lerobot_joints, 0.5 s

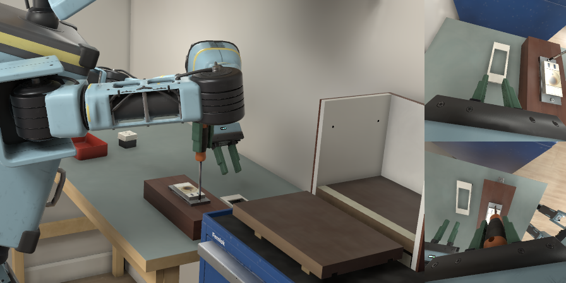R joints 116 23 -90 104 -83 91 134, 431 -52 203, 1 0 -100, -80 -60 -1, 33. L joints 79 33 -66 86 -91 62 -38, 559 79 86, 12 -63 -77, -98 -18 0, 30. Torso joints 470. Base. Camera -88 -1563 728, 32 90 -31, 95 -32 5
{"right_j1.pos": 115.9, "right_j2.pos": 22.6, "right_j3.pos": -90.4, "right_j4.pos": 104.0, "right_j5.pos": -82.7, "right_j6.pos": 90.6, "right_j7.pos": 134.4, "right_grip.pos": 30, "left_j1.pos": 79.5, "left_j2.pos": 33.4, "left_j3.pos": -65.9, "left_j4.pos": 85.8, "left_j5.pos": -90.7, "left_j6.pos": 62.2, "left_j7.pos": -38.1, "left_grip.pos": 27, "t1.pos": 470.1, "forward.pos": 0.0, "left.pos": 0.0, "turn_left.pos": 0.0}

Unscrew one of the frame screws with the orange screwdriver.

{"right_j1.pos": 114.4, "right_j2.pos": 22.0, "right_j3.pos": -88.8, "right_j4.pos": 103.5, "right_j5.pos": -83.5, "right_j6.pos": 92.4, "right_j7.pos": 72.6, "right_grip.pos": 0, "left_j1.pos": 79.8, "left_j2.pos": 33.5, "left_j3.pos": -65.8, "left_j4.pos": 86.0, "left_j5.pos": -90.8, "left_j6.pos": 62.3, "left_j7.pos": -37.9, "left_grip.pos": 27, "t1.pos": 468.8, "forward.pos": 0.0, "left.pos": 0.0, "turn_left.pos": 0.0}
